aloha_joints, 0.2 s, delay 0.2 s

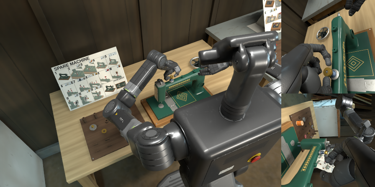R joints 8 62 -7 122 -74 53 85, 400 -213 280, 66 32 -68, -27 94 19, 10, tips 15 29 124, 15 64 125, 6 43 75, -10 40 66, -22 39 59. L joints 61 13 -59 91 58 -74 3, 472 -73 238, 0 0 -100, -47 88 0, 8, tips 9 -30 107, 26 -63 108, 7 -44 70, -10 -41 63, -22 -40 56. Torso joints 371. Base. Camera -245 318 1036, 64 -18 -75, -36 -93 -8
[1.058, 0.223, -1.029, 1.593, 1.012, -1.296, 0.044, 0.09, 0.009, -0.030, 0.107, 0.026, -0.063, 0.108, 0.007, -0.044, 0.070, -0.010, -0.041, 0.063, -0.022, -0.040, 0.056, 0.137, 1.089, -0.118, 2.125, -1.285, 0.921, 1.492, 0.10, 0.015, 0.029, 0.124, 0.015, 0.064, 0.125, 0.006, 0.043, 0.075, -0.010, 0.040, 0.066, -0.022, 0.039, 0.059, 0.371, 0.000, 0.000, 0.000]

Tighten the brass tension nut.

[1.058, 0.223, -1.029, 1.593, 1.012, -1.297, 0.044, 0.04, 0.019, -0.034, 0.106, 0.019, -0.058, 0.107, 0.007, -0.044, 0.069, -0.010, -0.041, 0.062, -0.022, -0.040, 0.055, 0.137, 1.089, -0.118, 2.125, -1.285, 0.921, 1.492, 0.10, 0.015, 0.030, 0.124, 0.015, 0.065, 0.126, 0.006, 0.043, 0.075, -0.010, 0.040, 0.065, -0.022, 0.039, 0.059, 0.371, 0.000, 0.000, 0.000]
